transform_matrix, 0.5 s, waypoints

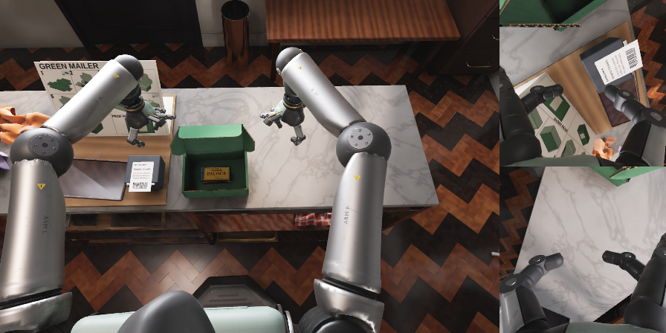R 648 -247 1073, -12 2 -99, 82 56 -8, 50, tips 0 -35 131, 23 101 130, 0 33 132, -23 101 131. L 663 206 1060, -12 -1 -99, -83 55 9, 54, tips 0 39 137, 23 -101 131, 0 -33 132, -23 -102 129. Base. Camera 156 -100 1940, 40 -2 -92, -4 -100 1
right matrix: -0.555 0.824 -0.117 0.648 0.828 0.561 0.023 -0.247 0.085 -0.084 -0.993 1.073; gripper: 0.050; thumb: 0.000 -0.035 0.131; index: 0.023 0.101 0.130; middle: 0.000 0.033 0.132; ring: -0.023 0.101 0.131
left matrix: -0.545 -0.830 -0.120 0.663 -0.835 0.550 -0.011 0.206 0.075 0.094 -0.993 1.060; gripper: 0.054; thumb: 0.000 0.039 0.137; index: 0.023 -0.101 0.131; middle: 0.000 -0.033 0.132; ring: -0.023 -0.102 0.129
base: 0.000 0.000 0.000

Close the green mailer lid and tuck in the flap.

right matrix: -0.558 0.822 -0.117 0.682 0.826 0.563 0.014 -0.143 0.077 -0.088 -0.993 1.039; thumb: 0.000 -0.034 0.131; index: 0.023 0.102 0.129; ring: -0.023 0.104 0.128
left matrix: -0.548 -0.828 -0.117 0.669 -0.833 0.553 -0.011 0.115 0.074 0.091 -0.993 1.037; gripper: 0.050; thumb: 0.000 0.038 0.135; index: 0.023 -0.103 0.129; middle: 0.000 -0.033 0.133
